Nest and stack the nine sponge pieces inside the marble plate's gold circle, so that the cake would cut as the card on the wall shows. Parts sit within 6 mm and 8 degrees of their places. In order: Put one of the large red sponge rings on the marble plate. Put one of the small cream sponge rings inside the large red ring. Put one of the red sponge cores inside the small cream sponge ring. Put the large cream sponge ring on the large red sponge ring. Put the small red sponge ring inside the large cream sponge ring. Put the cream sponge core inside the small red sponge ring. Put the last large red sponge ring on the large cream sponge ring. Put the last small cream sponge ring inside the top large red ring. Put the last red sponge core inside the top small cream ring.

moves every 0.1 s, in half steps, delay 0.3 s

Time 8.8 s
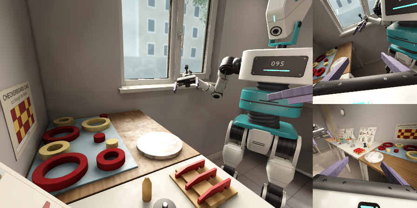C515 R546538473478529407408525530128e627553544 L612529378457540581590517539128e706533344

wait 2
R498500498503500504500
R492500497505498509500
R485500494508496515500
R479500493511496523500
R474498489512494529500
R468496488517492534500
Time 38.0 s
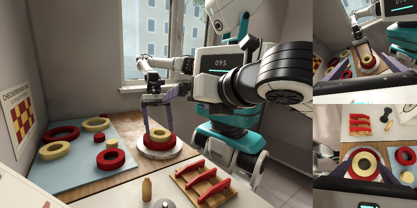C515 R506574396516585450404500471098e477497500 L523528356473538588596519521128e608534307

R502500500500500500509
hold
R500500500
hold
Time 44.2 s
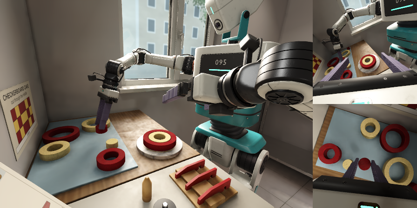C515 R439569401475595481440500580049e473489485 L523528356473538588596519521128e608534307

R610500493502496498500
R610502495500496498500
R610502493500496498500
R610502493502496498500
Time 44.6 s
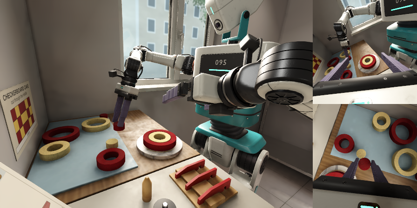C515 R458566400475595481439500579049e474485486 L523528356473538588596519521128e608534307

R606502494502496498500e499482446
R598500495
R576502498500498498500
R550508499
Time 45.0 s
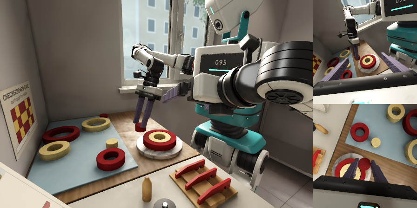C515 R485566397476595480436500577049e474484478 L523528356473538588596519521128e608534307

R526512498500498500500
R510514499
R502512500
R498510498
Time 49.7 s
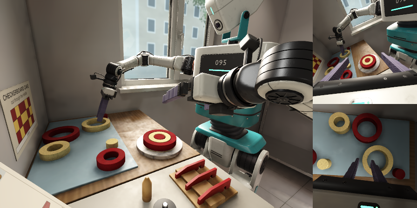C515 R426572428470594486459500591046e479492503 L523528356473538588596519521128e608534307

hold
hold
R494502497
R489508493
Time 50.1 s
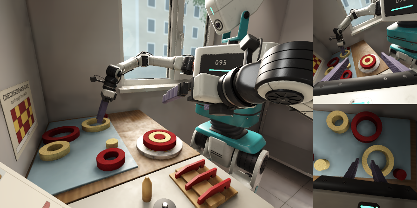C515 R426575428469594487459500591046e479493503 L523528356473538588596519521128e608534307

R486518490e494496485
R485528490
R489536493
R496540499
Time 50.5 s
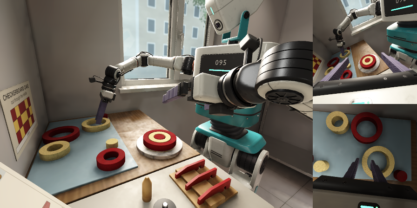C515 R424576427469594486459500591046e478493502 L523528356473538588596519521128e608534307

R500530500
R500518500
R500510500
hold
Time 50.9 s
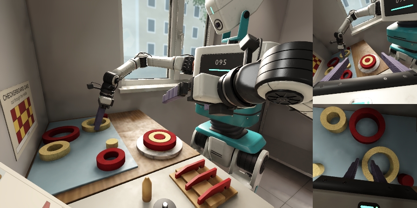C515 R422584426469594487459500591046e477494498 L523528356473538588596519521128e608534307

hold
R500500500498500500475
hold
R500500502500500500500
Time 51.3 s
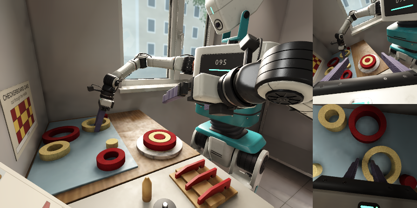C515 R422586426469594487459500591046e476495497 L523528356473538588596519521128e608534307

hold
R500500500
hold
hold
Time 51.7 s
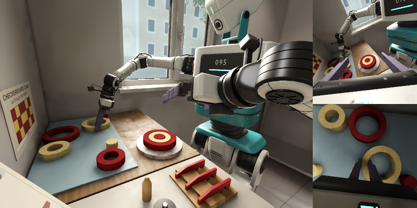C515 R422586427469594486459500591025e476495498 L523528356473538588596519521128e608534307

R500500500500500500495
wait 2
R500494500
R500486500
R502466498
R506448497
R519440493500498500500
R536444485500494500500
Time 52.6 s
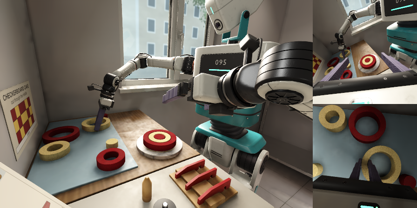C515 R422585427469594486459500591025e477495498 L523528356473538588596519521128e608534307

R563462475502490500500e505480505
R586480466502486500500e502484498
R598492460500484500500e499492494
R604498460500484498500e496494486
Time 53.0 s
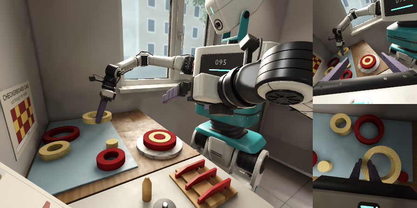C515 R425574425469594485458501591025e478492501 L523528356473538588596519521128e608534307

R604500460500484498500e493492479
R604500460500484500500e492488469
R604500460500484500500
R604500460500484498500
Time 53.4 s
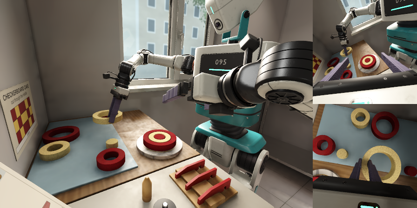C515 R447570416471594482447500585025e478489500 L523528356473538588596519521128e608534307

R604500460502484498500
R604500460500484500500
R604502460500484500500e491482420
R604500460500484498500e495480416
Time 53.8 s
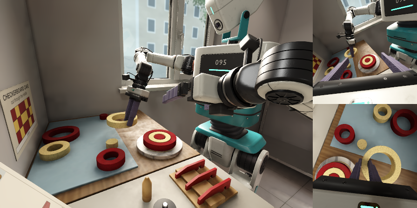C515 R470570406473594478438500578025e476487493 L523528356473538588596519521128e608534307

R604498460500484498500e500486409
R602500462500484500500e505490402
R592500463500486500500e511492406
R581502469500488498500e515496419
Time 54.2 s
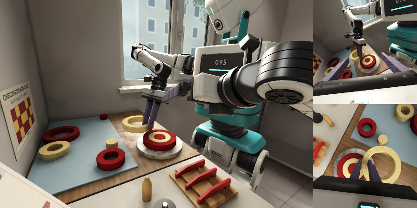C515 R493570397476594476429500570025e473483475 L523528356473538588596519521128e608534307

R552506481500492498500
R527510490500494500500
R509512495
R502514500
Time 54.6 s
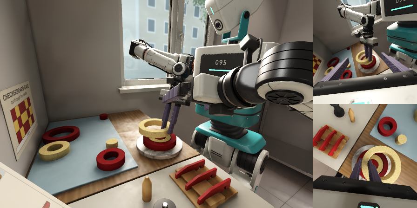C515 R514570389479594473422500562025e475482454 L523528356473538588596519521128e608534307

R500510500
hold
hold
hold
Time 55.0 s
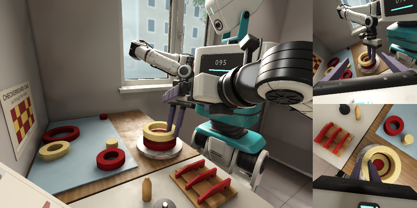C515 R517573387479594473420500560025e476484450 L523528356473538588596519521128e608534307

R498504502
R498506502
R498510502
R500514502
R500512502
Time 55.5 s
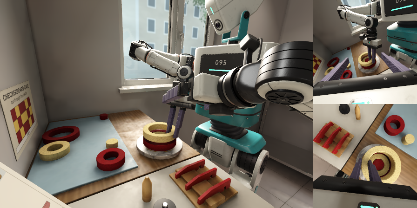C515 R517574387479594473420500560025e476484450 L523528356473538588596519521128e608534307

R500506500500500500514
R500502500500500500512
hold
hold
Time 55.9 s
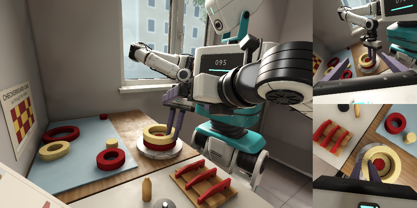C515 R517576388479594473420500560025e475486449 L523528356473538588596519521128e608534307

hold
hold
hold
hold
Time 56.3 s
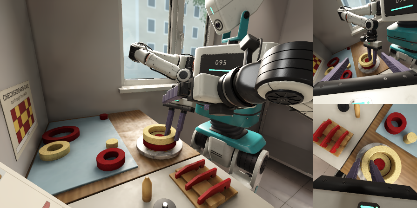C515 R517576388479594473420500560037e475486449 L523528356473538588596519521128e608534307

R500494500
R500486500
R498468498
R492452497500500500540
R474450489500502500540e500468528
R453458480502502500540e498474533
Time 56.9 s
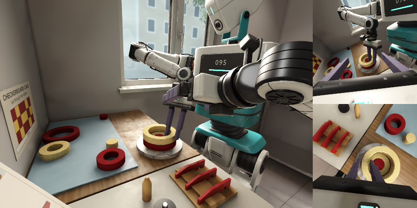C515 R517574388479594473420500560037e476485450 L523528356473538588596519521128e608534307

R429474469502502498540e495490537
R410492462502502498540e492504533
R402500459502502500540
R400500459500502500540
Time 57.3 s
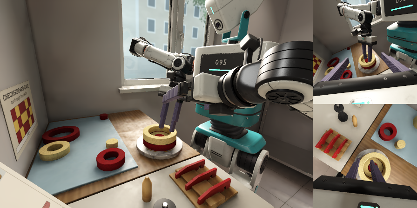C515 R509564384479594473421500561051e476479456 L523528356473538588596519521128e608534307

R399500457500504500500
R399502457
R401508457500502500500
R408518460500502500500e501516476
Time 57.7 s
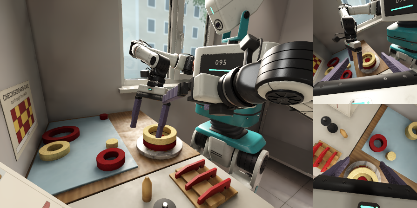C515 R487564376480595475422500562120e474482461 L523528356473538588596519521128e608534307

R427530470
R449538479500502502500
R472538488
R491532495
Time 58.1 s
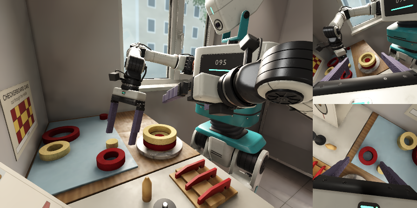C515 R466567367481595476423500564120e474486457 L523528356473538588596519521128e608534307

R498520500
R500508500
hold
hold
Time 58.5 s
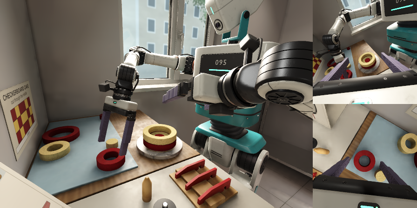C515 R461574365480595477423500564120e474490454 L523528356473538588596519521128e608534307

hold
R497504494
R493508491
R493518491
R495526493
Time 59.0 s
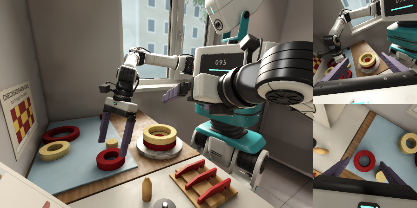C515 R461575365480595477423500564120e474491454 L523528356473538588596519521128e608534307

R497528496
R500524498
R500514500
hold
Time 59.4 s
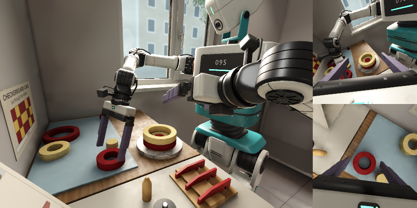C515 R459578363480595477423500564120e474493451 L523528356473538588596519521128e608534307

hold
hold
R500500500500500500475
hold
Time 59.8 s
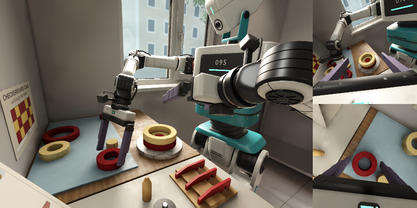C515 R459582363480595476423500564120e474495451 L523528356473538588596519521128e608534307

hold
R500502500
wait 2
R500500500
R500500500500500500495
hold
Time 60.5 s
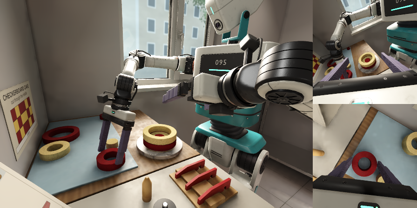C515 R459582363480595476423500564100e474495451 L523528356473538588596519521128e608534307

hold
R500494500
R500486500
R500466500
R502448500
R509434507
R523432517
R545436534500498500500e499458538
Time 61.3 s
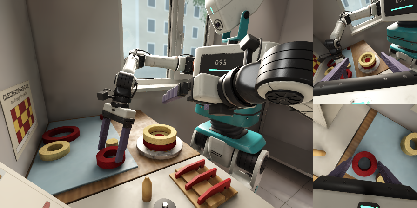C515 R459578363480595476423500564100e474493451 L523528356473538588596519521128e608534307

R568448551e500458546
R581468562502498498500e501468548
R586486565502496498500
R588496567
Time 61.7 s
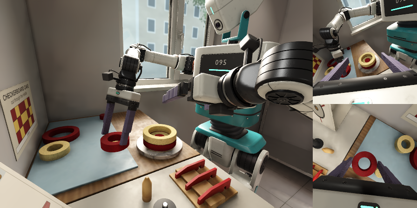C515 R465564367480595476423500564100e474485457 L523528356473538588596519521128e608534307

R588500567502498498500
R586502565502496498500
R581502562e504484518
R565504550e503488508
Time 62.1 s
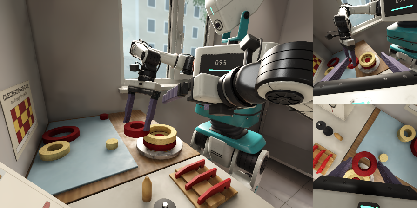C515 R483559381480595475422500562100e474480468 L523528356473538588596519521128e608534307

R545508534502498500500e500498502
R523512517
R509514505
R504514501
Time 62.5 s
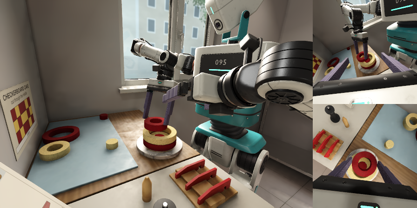C515 R499559393481595475421500561100e475478472 L523528356473538588596519521128e608534307

R500510500
hold
R500502500
hold
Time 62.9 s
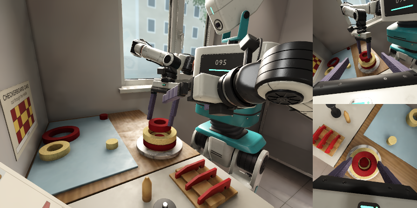C515 R504562396481595475420500560100e474479472 L523528356473538588596519521128e608534307

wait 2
R500502500
R500504502
R500512502
R500520502
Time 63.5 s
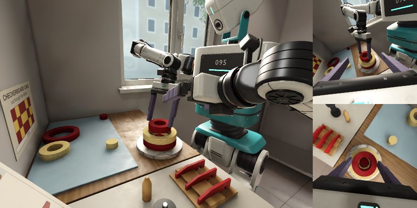C515 R504563396481595475420500560100e474480472 L523528356473538588596519521128e608534307

R500524500
R502526500
R502520500
R500512500
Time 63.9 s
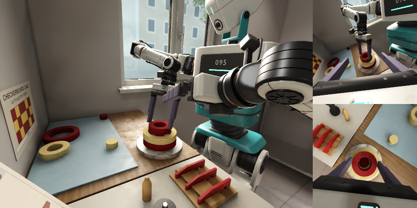C515 R504565396481595475420500560100e474481471 L523528356473538588596519521128e608534307

R500506500
R500502500500500500514
R500500500500500500508
hold
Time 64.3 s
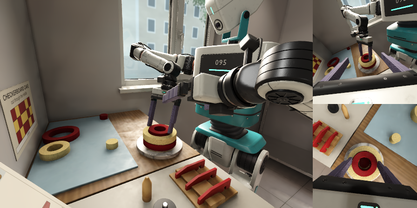C515 R504570396481595475420500560100e473484470 L523528356473538588596519521128e608534307

hold
hold
hold
hold
hold
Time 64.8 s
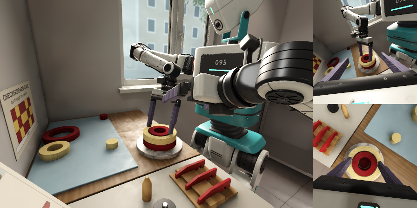C515 R504570396481595475420500560108e473484470 L523528356473538588596519521128e608534307

R498494500
R494484501500500500463
R479472497500502500500
R461468493e505480525
R432476489500504500500
R409490486500506500500
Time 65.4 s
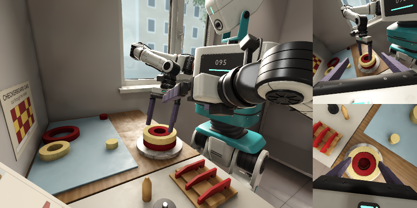C515 R503568396481595475420500560108e473483471 L523528356473538588596519521128e608534307

R397498486500508500500
R391500485500508500500
R391504485500508500500e499508508
R395512484500508502500e498508498
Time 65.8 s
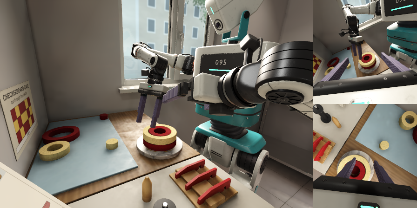C515 R486564394481595476423500563071e474482478 L523528356473538588596519521128e608534307

R407522486500506502500e496512488
R426534490500504502500
R455538492498504502500
R479538495
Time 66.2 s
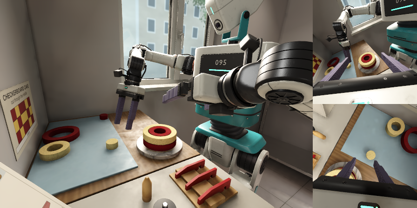C515 R463565391480595478426500568071e473485480 L523528356473538588596519521128e608534307

R494526499
R500516500
hold
hold
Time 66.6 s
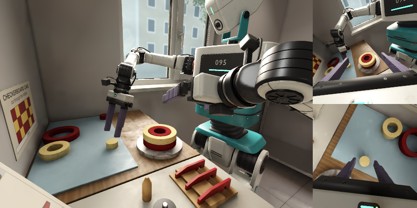C515 R454574390479595478428500569071e472489477 L523528356473538588596519521128e608534307

hold
R495502497
R493508493
R495520493
R495528495
